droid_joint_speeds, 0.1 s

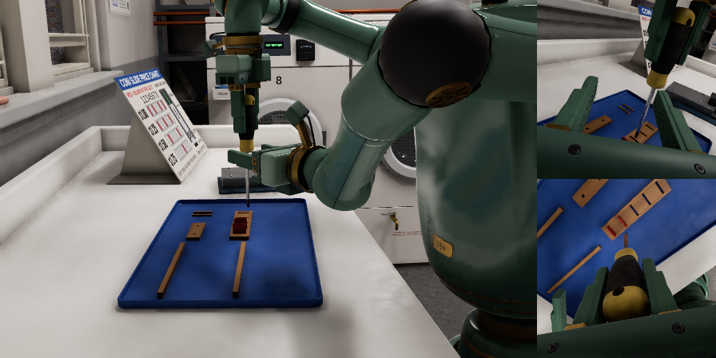R joints 128 44 -103 112 -102 107 74, 447 -183 205, -1 2 -100, -68 -73 -1, 33. L joints 112 20 -129 121 -33 -56 -25, 457 -98 170, 42 -91 0, -91 -42 0, 58. Torso joints 270. Base. Camera 646 770 355, -23 -94 -25, -97 25 -2

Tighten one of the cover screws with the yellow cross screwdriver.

[0.12, 0.37, -0.09, 0.20, 0.00, 0.04, -0.90, 1.00, 0.00, -0.01, 0.00, 0.00, 0.01, 0.00, 0.00, 0.47, 0.000, 0.000, 0.000, 0.00]
